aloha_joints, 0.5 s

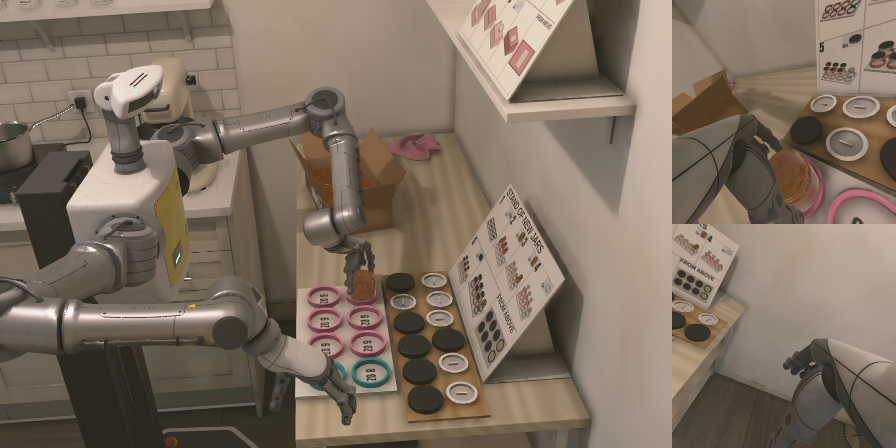R joints 83 124 -87 116 -87 48 -156, 447 -516 252, 0 0 -100, 99 -17 0, 104, tips 9 -10 133, 25 112 135, 6 113 135, -11 113 131. L joints 93 37 -99 107 -112 94 -26, 537 107 65, 9 -6 -99, -50 -87 1, 54, tips 11 -3 134, 16 -99 135, 7 -47 77, -11 -44 68. Torso joints 717. Base. Camera 539 -1391 1101, -3 86 -50, 100 1 -5
[1.624, 0.646, -1.720, 1.876, -1.954, 1.644, -0.458, 0.52, 0.011, -0.003, 0.134, 0.016, -0.099, 0.135, 0.007, -0.047, 0.077, -0.011, -0.044, 0.068, 1.446, 2.158, -1.520, 2.027, -1.523, 0.838, -2.719, 1.00, 0.009, -0.010, 0.133, 0.025, 0.112, 0.135, 0.006, 0.113, 0.135, -0.011, 0.113, 0.131, 0.717, 0.000, 0.000, 0.000]

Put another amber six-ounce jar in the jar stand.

[1.711, 0.936, -1.679, 2.024, -1.856, 1.630, -0.629, 0.52, 0.010, -0.003, 0.134, 0.016, -0.099, 0.135, 0.007, -0.047, 0.080, -0.011, -0.044, 0.071, 1.446, 2.159, -1.518, 2.028, -1.524, 0.840, -2.717, 1.00, 0.009, -0.010, 0.133, 0.025, 0.112, 0.135, 0.007, 0.113, 0.135, -0.011, 0.113, 0.131, 0.717, 0.000, 0.000, 0.000]
